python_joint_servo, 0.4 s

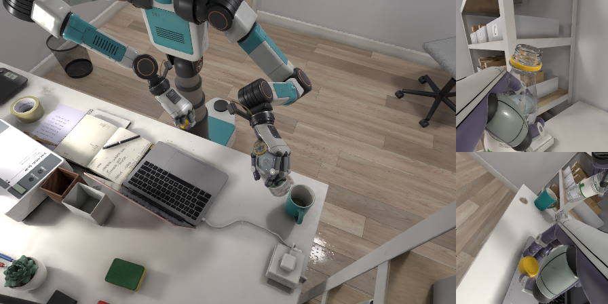R joints 116 5 -120 121 -129 27 -119, 327 176 144, 5 4 -100, 14 99 5, 23, tips 14 28 121, 25 66 123, 6 68 123, -8 28 65, -16 31 56. L joints -3 49 25 130 9 -76 86, 485 497 262, 71 5 -70, -30 -88 -37, 20, tips 16 -33 119, 21 -69 122, 4 -66 120, -12 -75 119, -28 -81 107. Torso joints 351. Camera 842 544 898, -52 -21 -83, -40 92 2
right.servo_j([2.024, 0.084, -2.089, 2.111, -2.247, 0.478, -2.080])
right.gripper.move(0.023)
right.move_thumb(0.014, 0.028, 0.121)
right.move_index(0.025, 0.066, 0.123)
right.move_middle(0.006, 0.068, 0.123)
right.move_ring(-0.008, 0.028, 0.065)
right.move_little(-0.016, 0.031, 0.056)
left.servo_j([-0.057, 0.862, 0.444, 2.271, 0.162, -1.329, 1.500])
left.gripper.move(0.020)
left.move_thumb(0.016, -0.033, 0.119)
left.move_index(0.021, -0.069, 0.122)
left.move_middle(0.004, -0.066, 0.120)
left.move_ring(-0.012, -0.075, 0.119)
left.move_little(-0.028, -0.081, 0.107)
torso.move(0.351)

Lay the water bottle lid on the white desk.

right.servo_j([1.667, 0.030, -2.041, 1.994, -2.365, 0.680, -2.149])
right.gripper.move(0.009)
right.move_thumb(0.017, 0.046, 0.116)
right.move_index(0.023, 0.058, 0.121)
right.move_middle(0.006, 0.059, 0.120)
right.move_ring(-0.008, 0.029, 0.063)
right.move_little(-0.016, 0.030, 0.058)
left.servo_j([-0.234, 0.801, 0.708, 2.232, 0.205, -1.302, 1.416])
left.gripper.move(0.005)
left.move_thumb(0.018, -0.057, 0.110)
left.move_index(0.020, -0.062, 0.121)
left.move_middle(0.004, -0.065, 0.120)
left.move_ring(-0.012, -0.073, 0.119)
left.move_little(-0.026, -0.078, 0.108)
torso.move(0.353)
